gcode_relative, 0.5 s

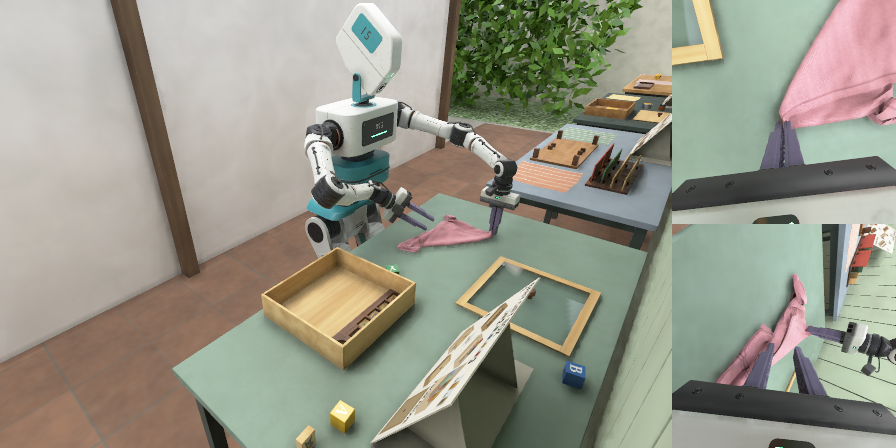R 404 -18 67, 66 54 -53, 41 33 85, 36. L 600 153 27, 0 0 -100, -100 -2 0, 3. Base. Camera 1051 -1226 801, -60 64 -48, 74 67 -3

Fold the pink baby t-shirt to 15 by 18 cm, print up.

T1 G91 G1 X11.0 Y5.0 Z-12.3
T2 G91 G1 X0.0 Y0.0 Z0.0 A0.0 B0.0 C0.0 S1.3
